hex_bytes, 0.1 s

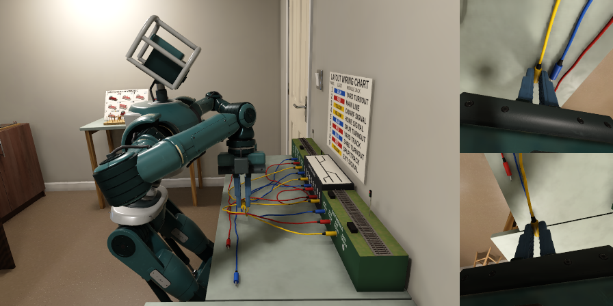R 15 336 677, -1 98 -17, 100 0 -5, 11. L 45 488 1361, 0 99 17, -100 0 -2, 10. Base. Camera 508, -2 30 95, 100 5 0

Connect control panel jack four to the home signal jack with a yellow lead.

800800800800800800FFF7FF8037AD800800800FFF800800800
